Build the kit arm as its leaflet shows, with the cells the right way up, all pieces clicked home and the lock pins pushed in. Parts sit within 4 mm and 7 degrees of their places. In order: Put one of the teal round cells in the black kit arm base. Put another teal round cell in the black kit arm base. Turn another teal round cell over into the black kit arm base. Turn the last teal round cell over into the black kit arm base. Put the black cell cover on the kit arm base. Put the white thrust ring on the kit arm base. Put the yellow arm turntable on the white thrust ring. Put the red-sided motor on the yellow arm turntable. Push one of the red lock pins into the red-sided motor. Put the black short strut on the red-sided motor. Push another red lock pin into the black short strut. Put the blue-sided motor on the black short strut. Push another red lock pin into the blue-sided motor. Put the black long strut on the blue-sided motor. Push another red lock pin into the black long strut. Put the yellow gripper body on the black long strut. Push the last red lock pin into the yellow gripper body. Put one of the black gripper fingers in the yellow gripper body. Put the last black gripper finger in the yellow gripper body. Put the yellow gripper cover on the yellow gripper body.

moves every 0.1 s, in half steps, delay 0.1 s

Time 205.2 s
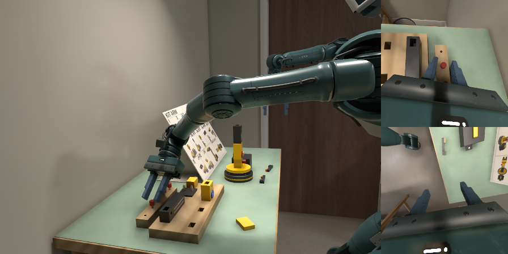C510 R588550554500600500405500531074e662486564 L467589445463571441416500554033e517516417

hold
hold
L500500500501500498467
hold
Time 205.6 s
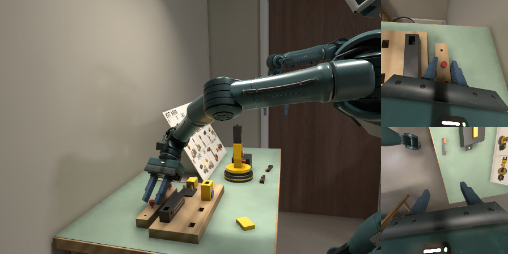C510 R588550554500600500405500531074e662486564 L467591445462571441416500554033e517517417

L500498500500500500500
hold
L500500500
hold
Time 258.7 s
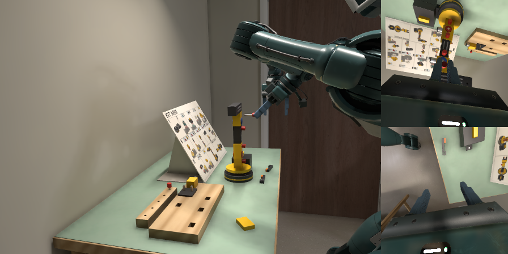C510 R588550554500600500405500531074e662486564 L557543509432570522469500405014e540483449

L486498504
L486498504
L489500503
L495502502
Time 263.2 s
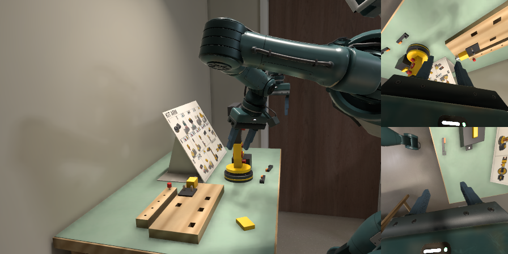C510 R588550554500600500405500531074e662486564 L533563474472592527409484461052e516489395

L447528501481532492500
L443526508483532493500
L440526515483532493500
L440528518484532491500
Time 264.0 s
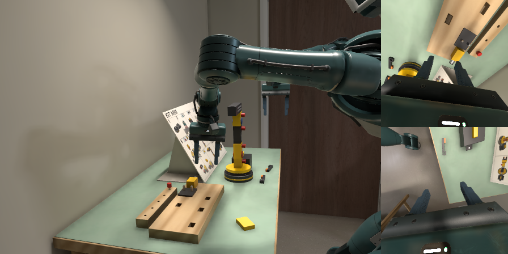C510 R588550553500600500405500531074e662486564 L508575478494599510401493511052e515496401

L449532514487526495500
L467538510492518498500
L484538505496508498500
L495524502
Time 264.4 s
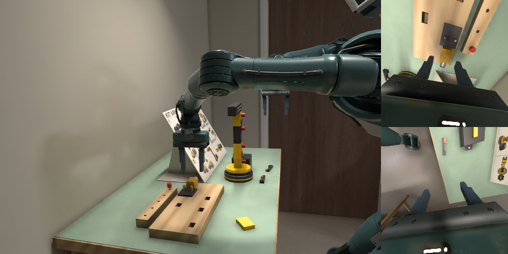C510 R588550554500600500405500531074e662486564 L498582481500600501405500530052e516503411

hold
hold
hold
L501512498501500503500
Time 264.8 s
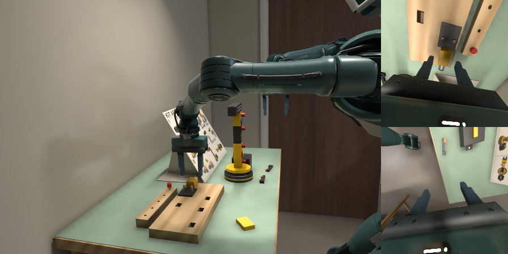C510 R588550554500600500405500531074e662486564 L497585482501600501405500531052e516505412

L501524498
L501532498
L500532500
L500526500e501506510
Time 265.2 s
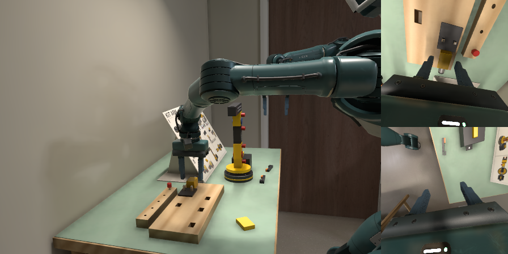C510 R588550554500600500405500531074e662486564 L497589481499600501405499530052e516507413

L500518500e501502510
Le500504504
L500502500
hold
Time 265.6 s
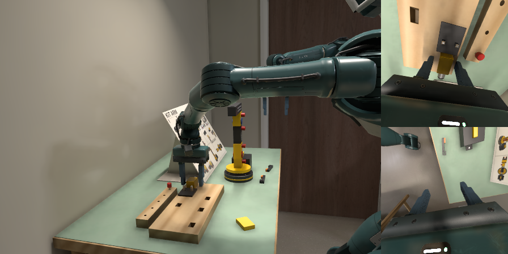C510 R588550554500600500405500531074e662486564 L497593481499600501405499531052e516509414

L500500500500500500460
L500500500500500500460
L500500500500500500460
L500500500500500500463
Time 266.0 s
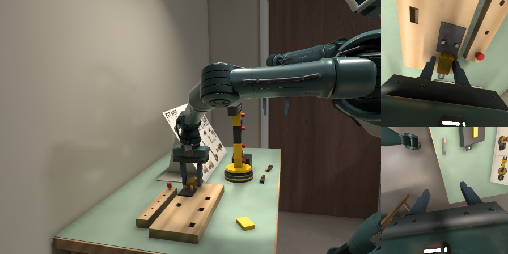C510 R588550554500600500405500531074e662486564 L497593481499600501405499531038e516509414

hold
hold
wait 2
L500490500
L500480500
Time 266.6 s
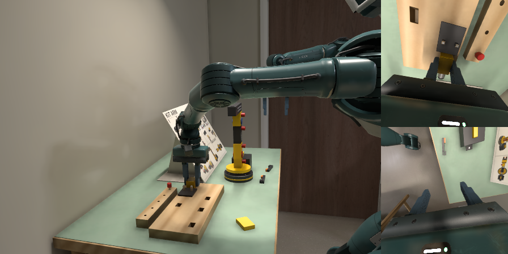C510 R588550554500600500405500531074e662486564 L497593481499600501405499531027e516509414

L500464500
L502452501
L504442505
L510432507
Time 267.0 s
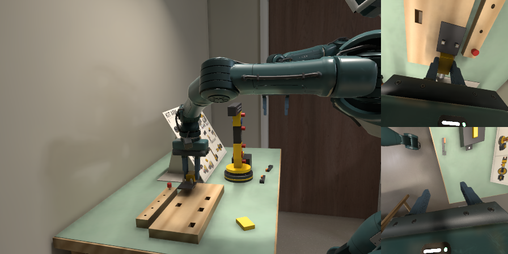C510 R588550554500600500405500531074e662486564 L498586481499600501405499531027e516505412

L521420516503500499500e504452497
L531408523
L536404526503500499500
L537402524503500499500
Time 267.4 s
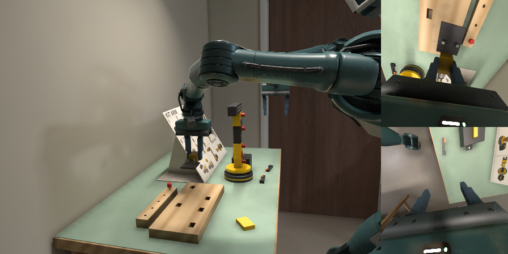C510 R588550553500600500405500531074e662486564 L502569485499600503405498531027e516496411

L534402525504500500500
L534404525e515452510
L534402525503500499500e517450514
L534402525503500499500e519454515
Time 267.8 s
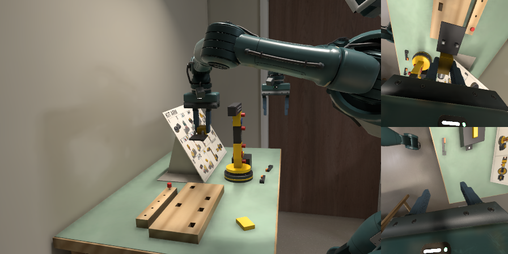C510 R588550553500600500405500531074e662486564 L509548490499600505405498530027e519486412

L536402526503502499500e520458518
L536404526503502499500e523458521
L538408527e527458526
L541420529
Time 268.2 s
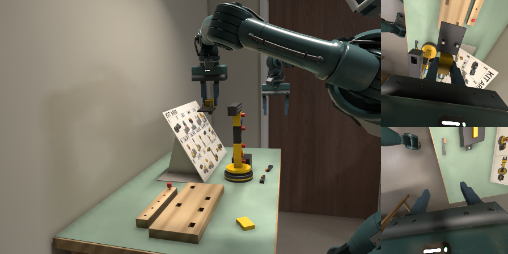C510 R588550554500600500405500531074e662486564 L517526495500600507405497531027e523477416

L550454534493500501500
L552494535487500500500
L535520523488500501500
L514530508
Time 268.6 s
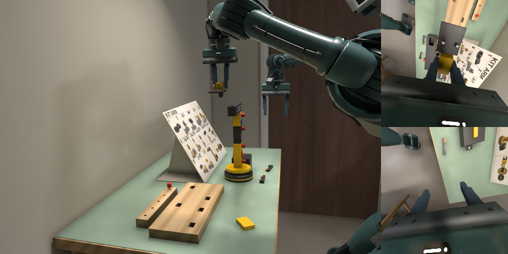C510 R588550553500600500405500531074e662486564 L528516502500600503405499531027e530472426

L501520498
hold
L499500502
hold
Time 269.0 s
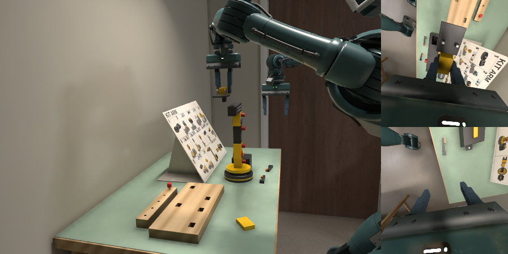C510 R588550553500600500405500531074e662486564 L529520503500600501405499531027e530473428

L501500498
L506502489
L511502479
L517504464e490488463
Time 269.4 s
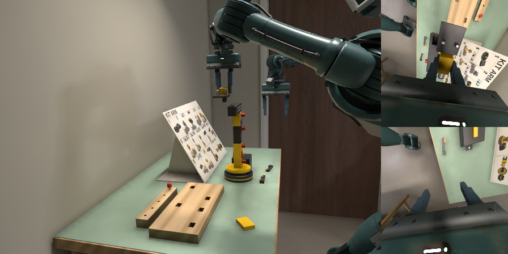C510 R588550554500600500405500531074e662486564 L530520503499600501405499531027e529473427

L522504455e490486456
L520504459
L514504474500500500500
L507504488
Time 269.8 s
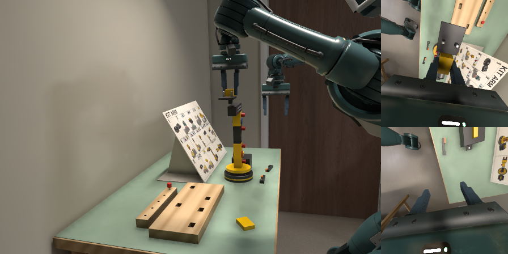C510 R588550553500600500405500531074e662486564 L534521494499600501405499531027e527471419

L502504496
L501508498
L500512500
L500512500
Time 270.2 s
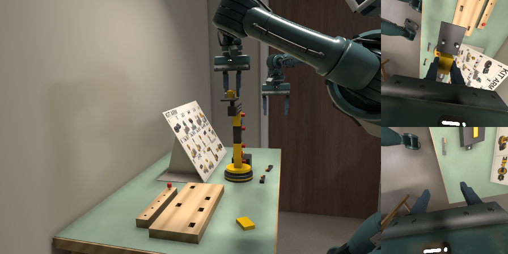C510 R588550554500600500405500531074e662486564 L535523492499600501405499531027e526471417

L502508501
L500504500
hold
hold
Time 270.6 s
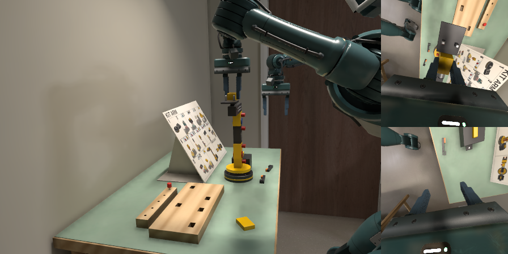C510 R588550554500600500405500531074e662486564 L535524493499600501405499531027e526472417

hold
L500508500
L500516500
L500522500
L500522500
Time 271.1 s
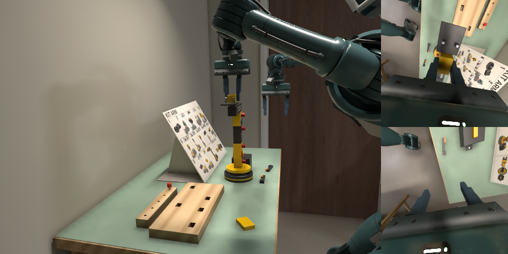C510 R588550554500600500405500531074e662486564 L535526492499600501405499531027e525473417

L500520500
L501522503
L501526503
L501528503
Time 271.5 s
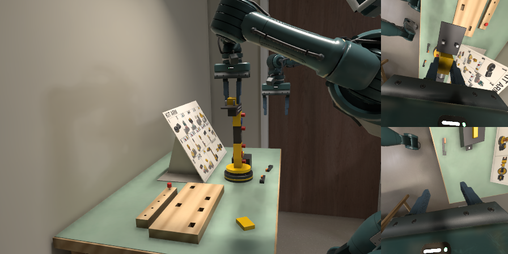C510 R588550553500600500405500531074e662486564 L535528492499600501405499531027e525474417

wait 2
L501524503
L501520503
L501512503e503496504
L501504503
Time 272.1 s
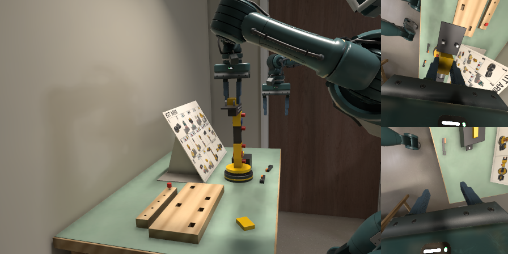C510 R588550553500600500405500531074e662486564 L535528492499600501405499531027e525474417

L501500503
L501496503
hold
hold
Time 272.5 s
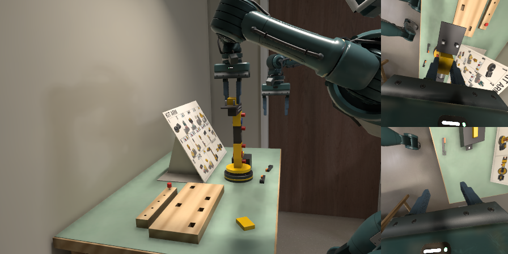C510 R588550554500600500405500531074e662486564 L535528493499600501405499531027e525473417

hold
L500498500502500501519
hold
hold
hold
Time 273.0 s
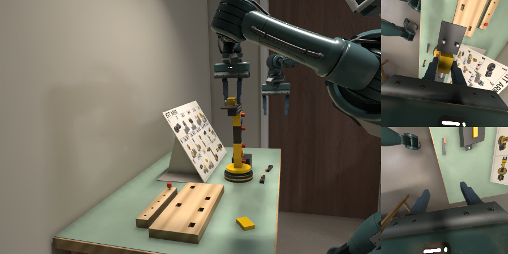C510 R588550554500600500405500531074e662486564 L535528493499600501405499531036e525473417

hold
hold
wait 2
L500486500
L500470500
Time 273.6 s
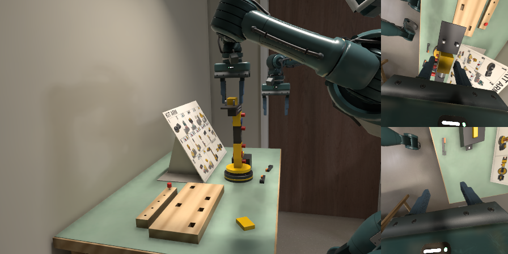C510 R588550554500600500405500531074e662486564 L535528493499600501405498531046e525473417

L498454499500498500500
L494448499501494498487
L488458498504486497500
L478476495505476498500e502488483
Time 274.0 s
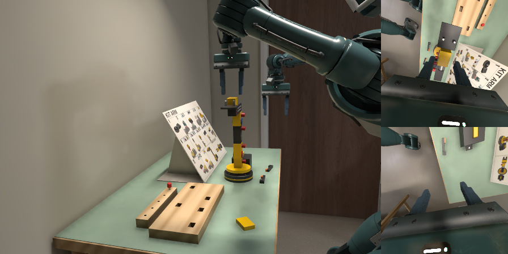C510 R588550554500600500405500531074e662486564 L534519492499600502404499529046e527471417

L471492491506468497500e498492478
L468498492508462498500
L468504492509462496500
L470506493507464495500
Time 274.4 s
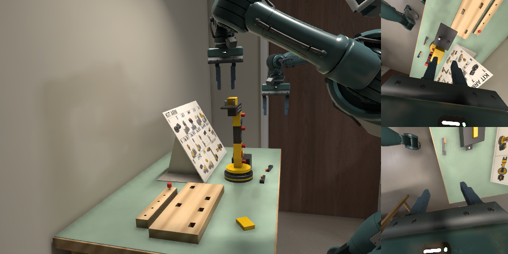C510 R588550554500600500405500531074e662486564 L529516491500600506400500507033e526469413

L472510494507464495500
L472510494507462495500
L474514493506462492500
L476516494506464492500e495506479
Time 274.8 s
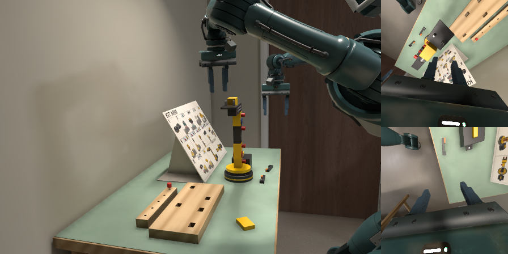C510 R588550554500600500405500531074e662486564 L522518490502599513402504479033e524471408

L476520494506464492500e495506479
L478522495507464490500e493510480
L480526496506464489500
L482526495506464489500
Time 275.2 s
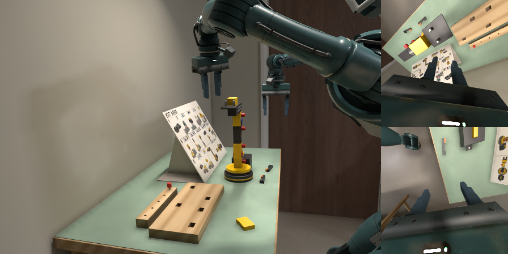C510 R588550554500600500405500531074e662486564 L517522488504598518412512454033e523473403

L482528495507464488500
L481528497508464489500
L481528497508464489500
L481528497506464489500
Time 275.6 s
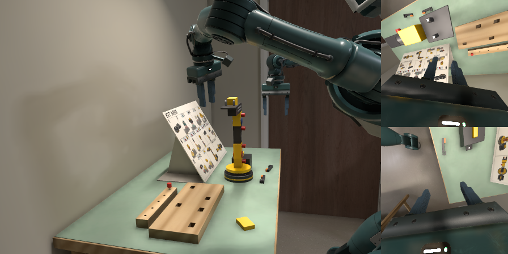C510 R588550554500600500405500531074e662486564 L513528487507597525430522433033e521477399

L480528496506464489500e496508486
L480528496507464488500e496508482
L481526497508464489500e496510482
L482528495506466489500
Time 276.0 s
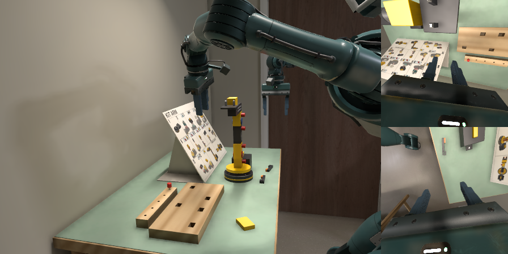C510 R588550554500600500405500531074e662486564 L509534487507595531453531417033e520479395

L480528494506464489500
L480526496507464488500
L480526496507464488500
L480528496507466488500
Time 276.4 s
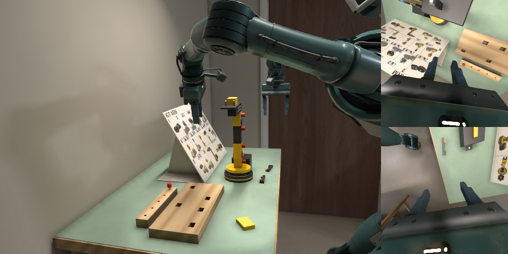C510 R588550554500600500405500531074e662486564 L504540486506592538480538410033e519482392

L480528496506466485500
L481528497506466485500e499508490
L481528497507466483500
L482526495507468483500
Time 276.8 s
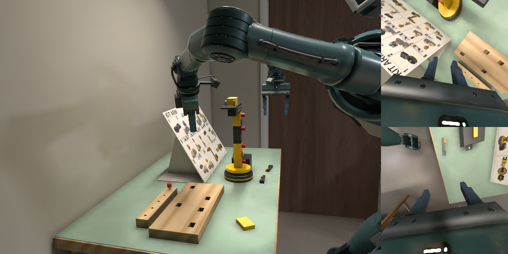C510 R588550554500600500405500531074e662486564 L500546485505590544508543410033e518485389

L480528494506468480500
L480526494506470480500
L481526497504470480500
L481528497505470478500
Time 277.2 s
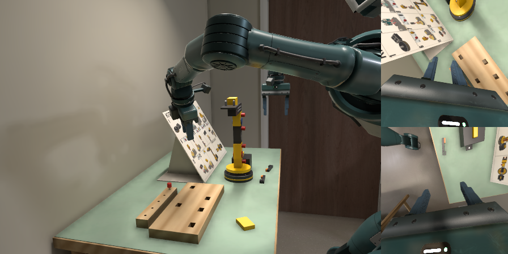C510 R588550554500600500405500531074e662486564 L496552484507587549535544417033e517489387

L481528497507470479500
L482526495507468479500
L482526495505468478500e498514495
L481528497505470478500e498512499
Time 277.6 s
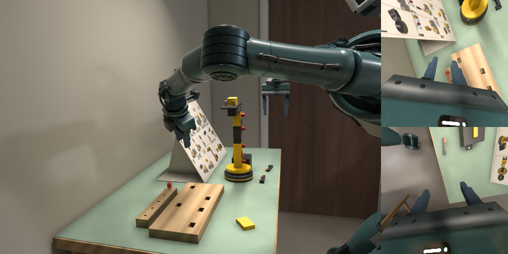C510 R588550554500600500405500531074e662486564 L492558483509583555561539431033e516494386

L481526497507470479500
L480526496507470479500
L480528494505470478500
L480528496505470478500
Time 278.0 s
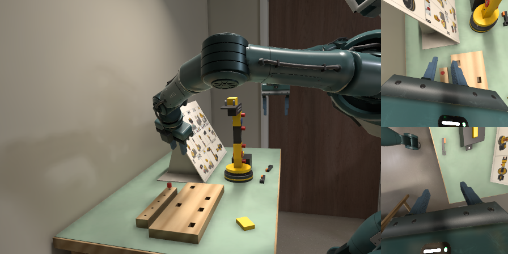C510 R588550554500600500405500531074e662486564 L488563482509579561580530449033e516498385

L480526496507470479500
L480526496507470479500
L480526496505468478500
L480528496505470478500e499532493
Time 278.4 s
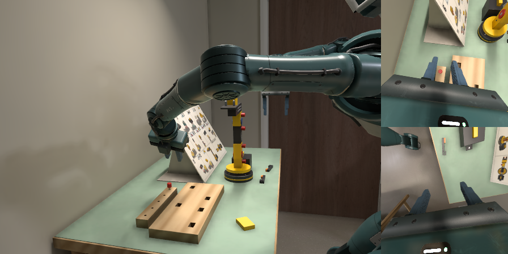C510 R588550554500600500405500531074e662486564 L483569481508574566594517470033e515503384

L482530495506472480500e499532493
L483534493505474482500
L488536498504482488500
L496536500503492495500
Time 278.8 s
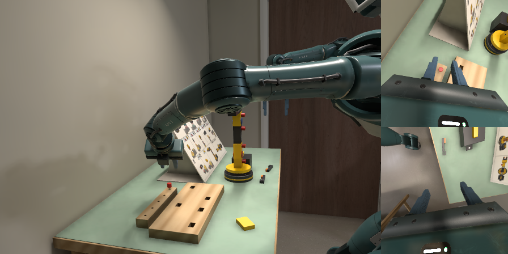C510 R588551553500600500405500531074e662486564 L479576480505571570600502491033e515509383

L500524500
L500510500
hold
hold
